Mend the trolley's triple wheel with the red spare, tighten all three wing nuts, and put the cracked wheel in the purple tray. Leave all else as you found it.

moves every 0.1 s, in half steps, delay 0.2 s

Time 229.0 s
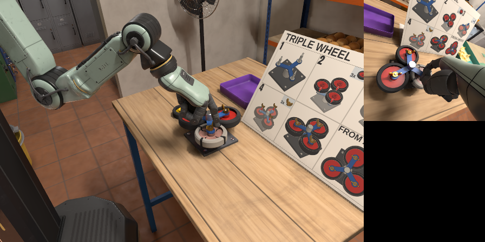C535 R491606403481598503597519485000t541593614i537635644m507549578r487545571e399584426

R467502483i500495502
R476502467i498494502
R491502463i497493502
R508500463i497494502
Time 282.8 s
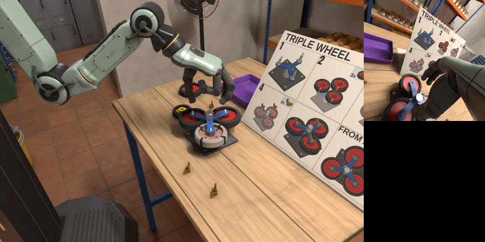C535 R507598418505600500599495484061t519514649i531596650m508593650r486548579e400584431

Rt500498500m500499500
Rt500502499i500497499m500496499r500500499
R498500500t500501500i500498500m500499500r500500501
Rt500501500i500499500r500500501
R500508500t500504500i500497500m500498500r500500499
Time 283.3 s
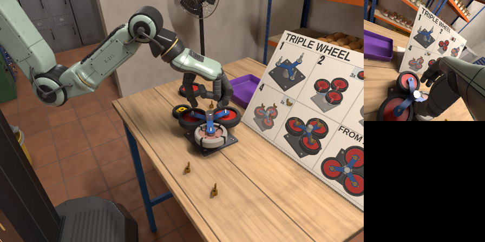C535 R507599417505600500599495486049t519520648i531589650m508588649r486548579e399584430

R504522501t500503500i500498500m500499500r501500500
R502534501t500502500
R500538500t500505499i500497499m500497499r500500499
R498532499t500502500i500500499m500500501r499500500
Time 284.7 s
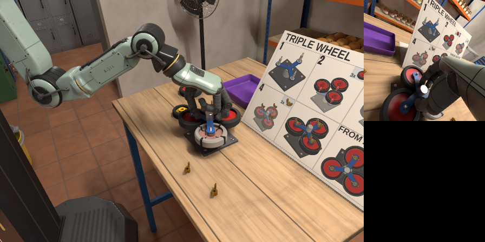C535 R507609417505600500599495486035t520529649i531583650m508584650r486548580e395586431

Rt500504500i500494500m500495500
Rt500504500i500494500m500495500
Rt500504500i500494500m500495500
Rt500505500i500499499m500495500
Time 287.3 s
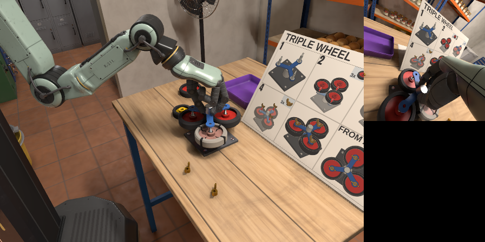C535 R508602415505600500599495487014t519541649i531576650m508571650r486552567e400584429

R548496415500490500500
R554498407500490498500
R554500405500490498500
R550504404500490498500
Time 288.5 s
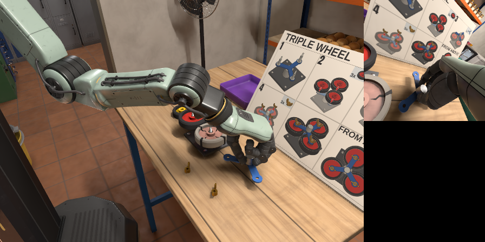C535 R528622379504600501600496503013t519541648i531576650m508571650r486552567e419572410

R497516503
hold
hold
hold
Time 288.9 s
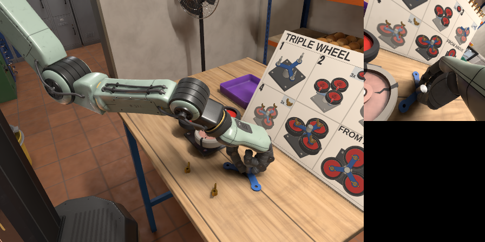C535 R528627379505600501600495503013t519541648i531576650m508571650r486552567e418572411

Rt501518494i498489497m500493497
R500500500t500509497i499495498m500496498
Rt501500500i499500500m500499500
Rt500499500i500501500m500501500
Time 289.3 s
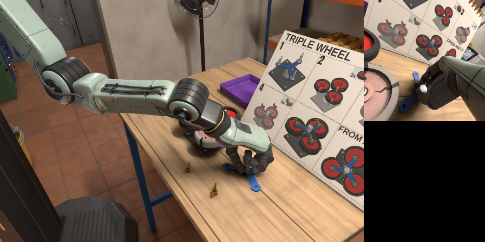C535 R528627379505600500600495503013t519541648i531576650m508571650r486552567e418572411

Ri500501500
Rt500500499i500501500m500501500
Ri500501500m500502500
Rt500495500i500505500m500506500r500500501
Rt500490501i500508500m500511500r500498506
Rt500488500i500510500m500512500r500497508
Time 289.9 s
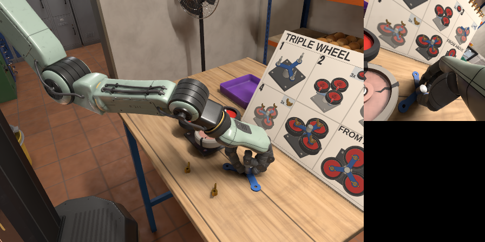C535 R528627379505600501600495503020t519538648i531580650m508575650r486552567e418572411

Rt500490500i500508500m500509500r500497508
Ri499504500m500505500r500499506
Ri499500500r500500504
Rt501500500i500498500
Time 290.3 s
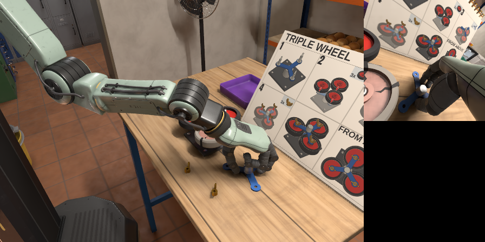C535 R528627379505600501600495503045t519525649i531590650m508587650r487548577e418572411

Ri500498500r500500501
R500490500
R500474502i500499500
R502460501
R502452500
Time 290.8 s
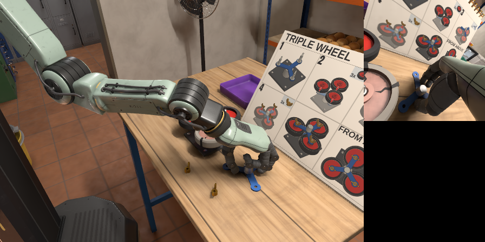C535 R528625379505600500600495503044t520525649i531588650m508588650r487548579e418572411

R500442500
R499430502500502502500
R487426515500508502500
R466434541500512502500
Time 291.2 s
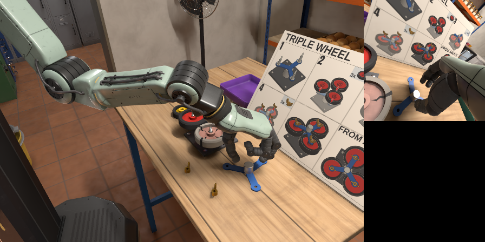C535 R528613379505600500600495502044t520525649i531588650m508588650r487548579e420571410

R449456563501514504500
R440480576501518504500
R442498575499518504500
R449506565501514504500
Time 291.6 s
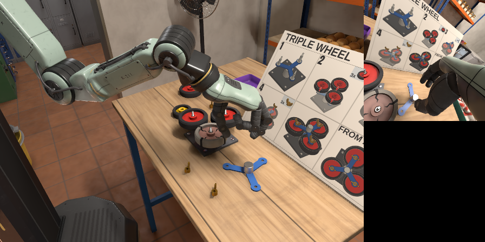C535 R520601389504600500600496493044t520525649i531588650m508588650r487548579e412578418

R460512550501512504500
R471516533501510504500
R484514520
R494508508
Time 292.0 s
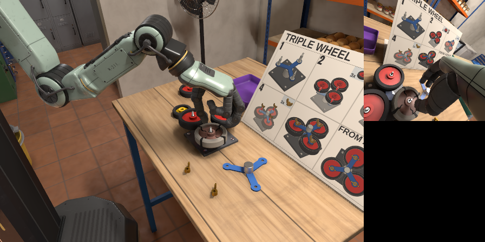C535 R509602402503600499598497481044t520525649i531588650m508588650r487548579e403583426

R499502502500500502500
R500500500
hold
R500502500t500496500i500504500m500503500
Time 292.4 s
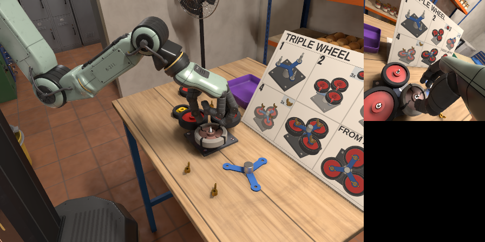C535 R508604404501600500598499480044t520525649i531588650m508588650r487548579e402583426

R498504500t500493500i500507500m500507500
R498506499t500490500i500510500m500510500
R498508499t500489500i500510500m500510500
R498510499t500489500i500510500m500510500
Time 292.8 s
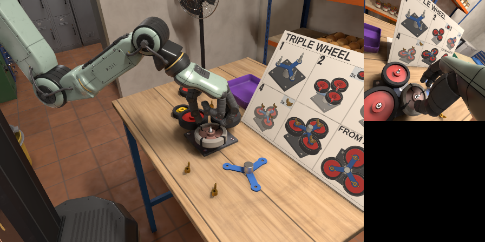C535 R508604403501600500598499480054t520520649i531593650m508593650r487548579e402583426

R500510498t500489500i500510500m500511500
R500512500t500489500i500511500m500511500
R500512500t500489500i500511500m500511500
R500510500t500490500i500509500m500509500
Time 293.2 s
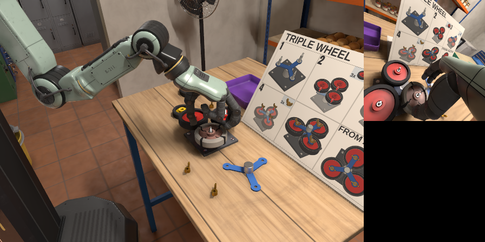C535 R508606403501600500598499480082t519506649i531607650m508607650r487548579e401584426

R498510500t500494500
R498508500
R500506500
R500510500
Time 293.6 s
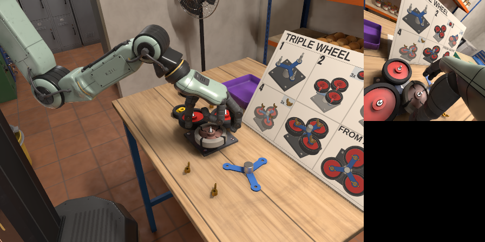C535 R507609403501600500598499480104t519495649i531617650m508617650r487548579e400584427

R500516500
R500518500
R502518500
R500518500
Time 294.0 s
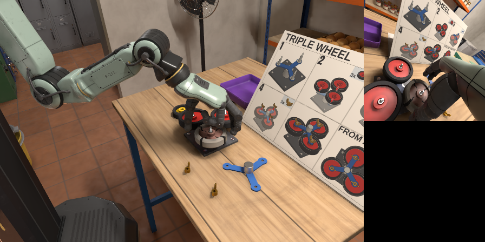C535 R507612403501600500598499480104t519494649i531618650m508618650r487548579e399584427

R500518500
R500514500
hold
hold
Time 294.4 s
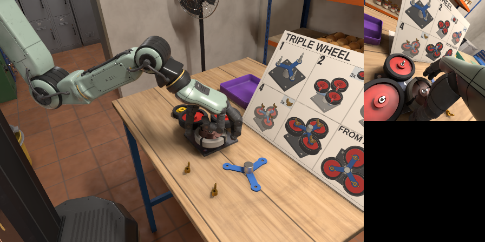C535 R508616403501600500598499480104t519494649i531618650m508618650r487548579e398585427

R500500500
hold
Rt500504500i500497500m500497500
Rt500505500i500496500m500496500
Rt500505500i500496500m500496500
Rt500505500i500496500m500496500
Rt500505500i500496500m500496500
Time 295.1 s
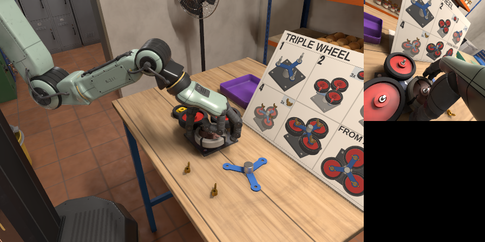C535 R508616403501600500598499480095t520499649i531613650m508614650r487548579e398585427

Rt500505500i500496500m500495500
Rt500499500i500496500m500495500
Ri500496500m500495500
Ri500496500m500495500
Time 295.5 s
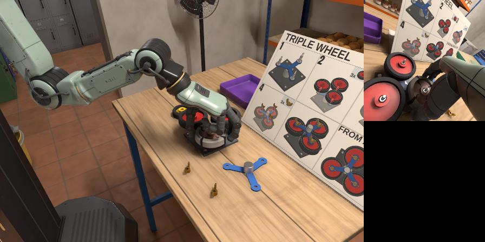C535 R507616403501600500598499480087t520502649i531608650m508608650r487548579e398585427

Ri500496500m500495500
Ri500496500m500501500
Rt500501500i500501500m500500499
Rt500509501i500498500m500496499r500500499
Rt500517501i499494500m500492499r500500496
Rt501521500i499490500m500490499
R500490500m500490499r500500496
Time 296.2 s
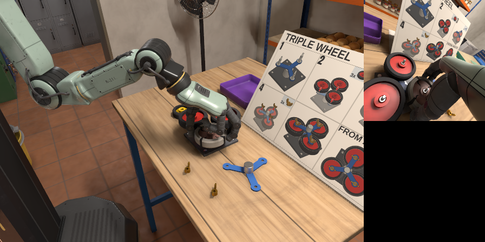C535 R508616403501600500598499480083t519502649i531605650m508605650r487548578e398585427

R498472499i499490500m500489499r500500497
R498460499r500500497
R500456500t500519500r500501497
R502456508
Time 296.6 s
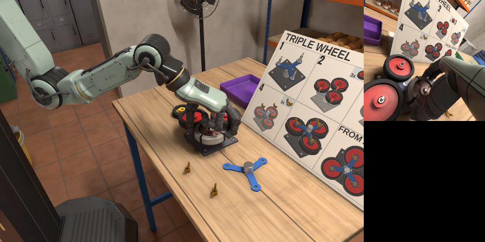C535 R507611403501600500598499480082t520503649i531604650m508605650r487548573e399584427

R505458519500502500500r500501497
R509470539
R517482564500504500500r500501497
R524492585
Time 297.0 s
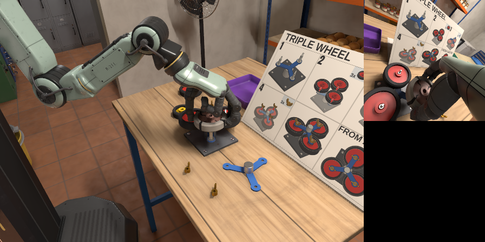C535 R508602407502600500598498479082t520503649i531604650m508604650r487550569e402583427

R529492596500504500500
R532494601500504500500r500501499
R530500604500504500500
R532502603502504500500
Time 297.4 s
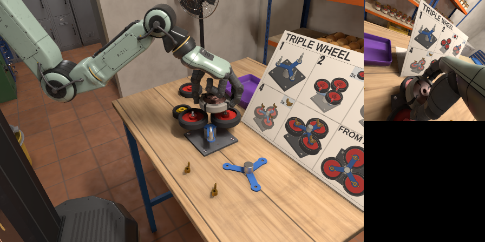C535 R514601428501600499597499476082t520503649i531604650m508604650r486551567e406582434

R536502602502504500500
R542502599
R549498597500502500500
R556496592
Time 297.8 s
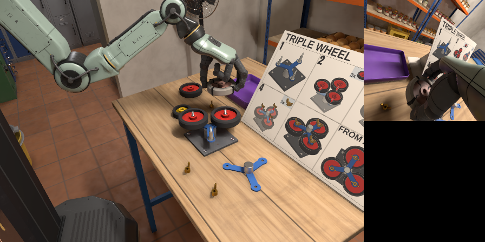C535 R522602451501600500596499473082t520503649i531604650m508604650r486551567e413578443

R563496584501502498500
R567504577501502498500
R568516572
R557532559
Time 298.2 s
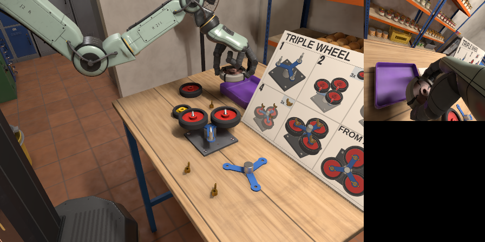C535 R536602470501600500596499471082t520503649i531604650m508604650r486551567e426569452

R538548538501502498500
R521552520
R508542508
R502526500
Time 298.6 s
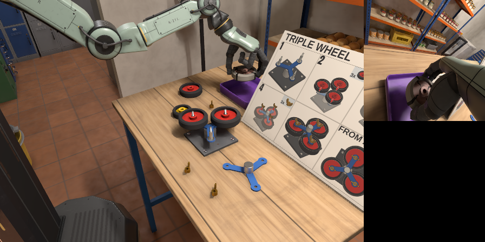C535 R545611480501600500595499470082t520503649i531604650m508604650r486551567e433562458

R500512498
R500502498500500500500
R500500498
hold
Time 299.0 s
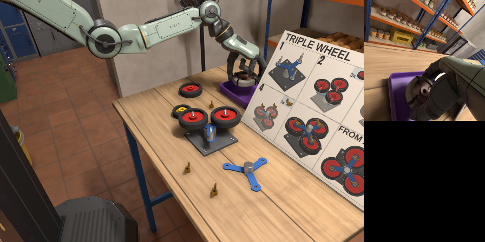C535 R546615481501600500595499470082t520503649i531604650m508604650r486551567e433562458

hold
R499514502
R496532507
R497542505
R500540500
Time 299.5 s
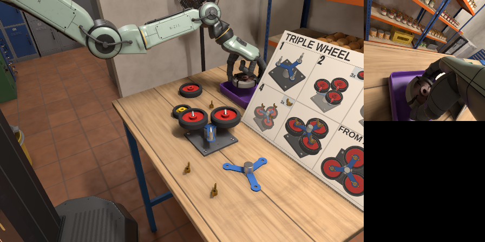C535 R545618481501600500595499470082t520503649i531604650m508604650r486551567e433563458

R501530498
R500520498
R500510500500500498500
hold
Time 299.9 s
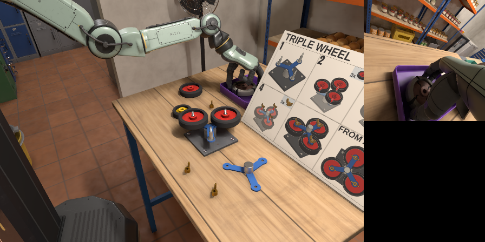C535 R545626481501600500595499470082t520503649i531604650m508604650r486551567e433563458

hold
hold
Rt500509501i500495500m500495500
Rt499500500i500499500m500499500
Rt500499500i500501500m500501500
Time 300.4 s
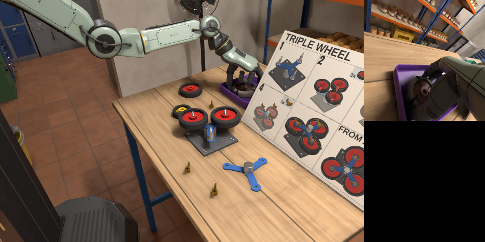C535 R545626481502600500595498470082t520503649i531604650m508605650r486551567e433563458

hold
Ri500502500m500501500
Rt501500500m500501500
Rt500496500i500504500m500505500
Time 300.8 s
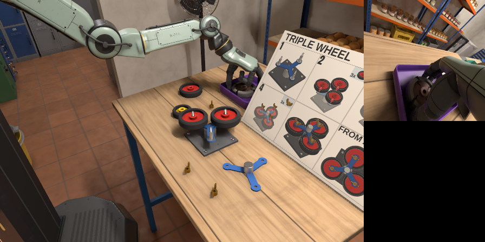C535 R545626481502600500595498470086t520501649i531605650m508606650r486551567e433563458

hold
Rt500498500i500504500m500504500r500499502
Rt500501500i500503500m500503500r500498506
R500492500t500502500r500499506
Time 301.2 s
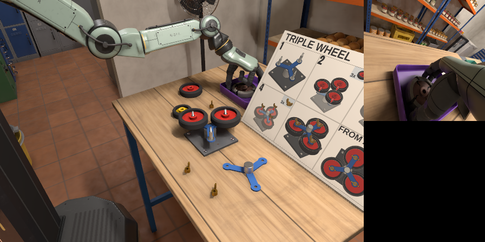C535 R545626481502600500595498470094t520497649i531609650m508611650r486551567e433563458

R498476500t500502500r500499507
R498462499r500499506
R500456498r500499505
R490460500500498502500
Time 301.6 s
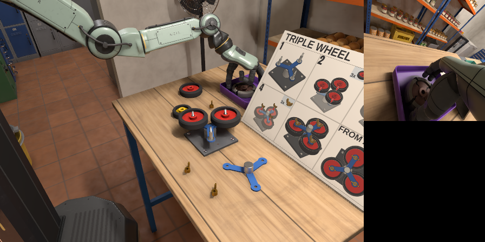C535 R545623481502600500595498470094t520499649i531612650m508613650r487549575e432563458

R473466506500494502500r500500502
R449476512500490500500
R426484515500488500500
R408492517500488502500
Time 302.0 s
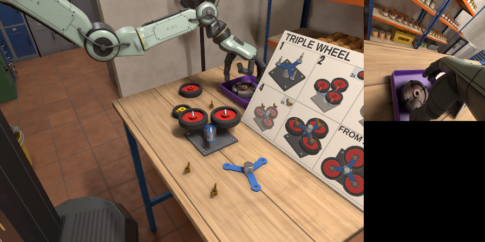C535 R541614482502600500596498473094t520500649i531612650m508613650r487548579e427568457

R398498520499486502500
R396502520499486502500
R398506522500486502500
R407508522500486502500
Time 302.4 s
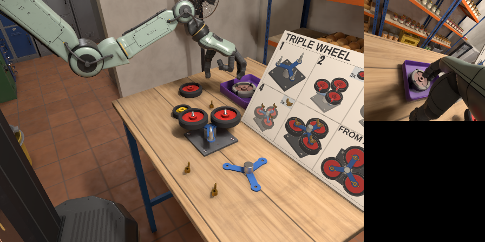C535 R520612486502600500599498483094t520500649i531612650m508613650r487549580e409579454

R416510518500488502500
R431512514500490502500
R453516509500492502500
R473516506
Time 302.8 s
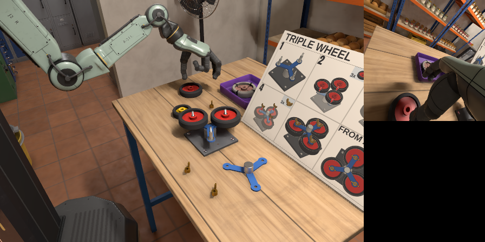C535 R500614489503600500600497492094t520500649i531612650m508613650r487549580e394585450

R488510503499498502500
hold
hold
R500518500t500499500i500502500m500501500
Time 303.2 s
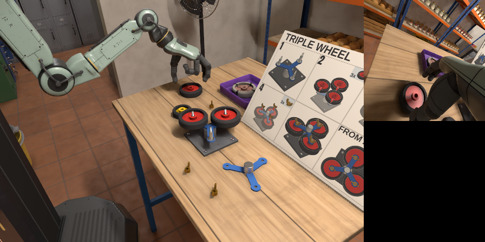C535 R495616491502600500600498496094t520500649i531612650m508613650r487549580e392586449

R500536502t500495500i500505500m500505500
R500544500i500505500
R500540500502500500500
R500532498
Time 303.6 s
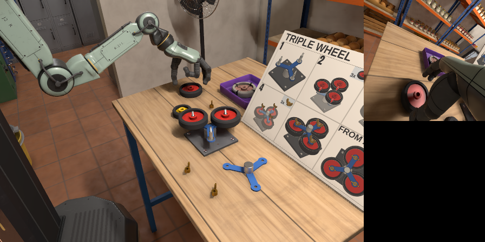C535 R495621491501600500600499496100t520496649i531616650m508616650r487549580e390586448

R501522498
R500512500
R500504500
hold
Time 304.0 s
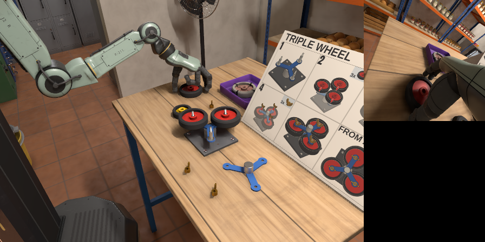C535 R495628491501600500600499496104t520495649i531618650m508618650r487549580e389587448

hold
Rt500502500i499499500m500498500
Rt500505500i499496500m500495500
Ri500496500
Rt499504500i500496500m500495500
Rt499504500i500496500m500495500
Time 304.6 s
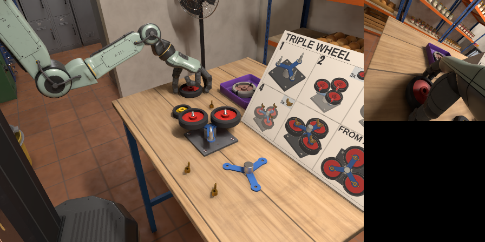C535 R495628491502600500600498496097t520498649i530614650m508614650r487549580e389587448

Rt500504500i500496500m500495500
Rt500504500i500496500m500495500
Rt500504500i500496500m500495500
Rt500499500i500496500m500499500
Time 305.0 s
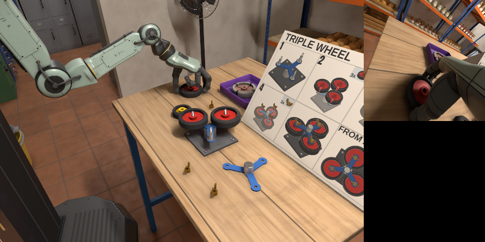C535 R495628491502600500600498496087t519503649i531609650m508608650r487549580e389587448

Ri500496500m500501500
Rt500507500i500499500m500497499r500500499
Rt501517500i500496500m500493499r500500496
Rt501522500i500493500m500490499
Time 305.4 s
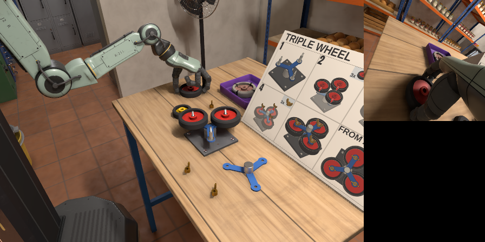C535 R495628491501600500600499496085t519503649i531606650m508607650r487549580e389587448

Ri499491500r500500496
Rt500520499i499489500m500488499r500500497
Rr500500497
Rr500501497
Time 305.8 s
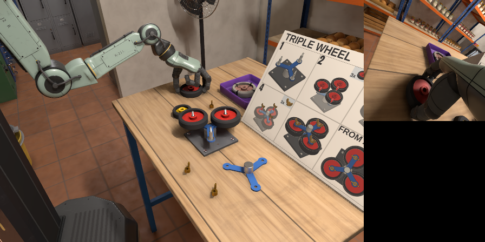C535 R495628491501600500600499496081t520506649i531607650m508606649r487549574e389587448

R500498500
R500486500i499490500m500489499r500501497
R500472500
R500458500r500501497
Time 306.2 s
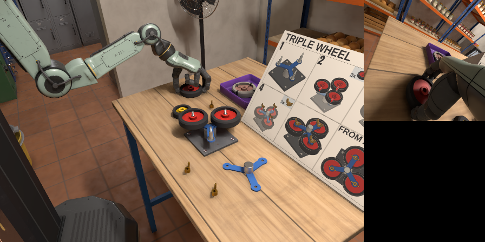C535 R495627491502600500600499496081t519505649i531606650m508606650r487550571e389587448

R500448498
R501434494
R504424483500502500500t501521499r500501499
R508426457500504500500
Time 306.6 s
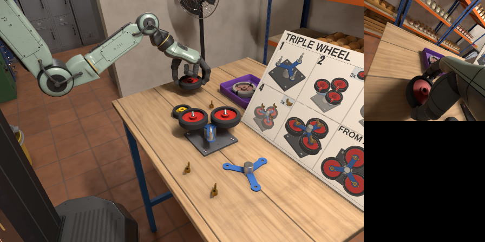C535 R495615490502600501600498495081t519505649i531606650m508606650r487551568e392586449

R511436432499504502500
R511460413499504502500
R512480403500506500500
R511492399500506500500
